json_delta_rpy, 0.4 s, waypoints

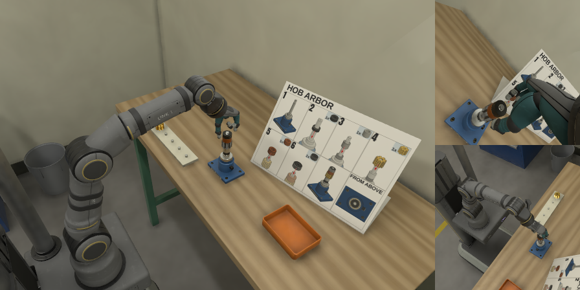R 535 15 169, 0 0 -100, 100 1 0, 31, tips 13 9 105, 13 70 106, 5 37 62. Base. Camera 60 -607 781, 44 62 -65, 82 -57 1

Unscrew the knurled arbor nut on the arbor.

{"arm": {"position": {"x": 0.1, "y": 0.4, "z": -9.4}, "grip": 0.40, "thumb": {"thumb_x": 0.1, "thumb_y": -0.9, "thumb_z": -0.4}, "index": {"index_x": 0.0, "index_y": 0.5, "index_z": -0.4}, "middle": {"middle_x": 0.0, "middle_y": 0.0, "middle_z": 0.3}}}
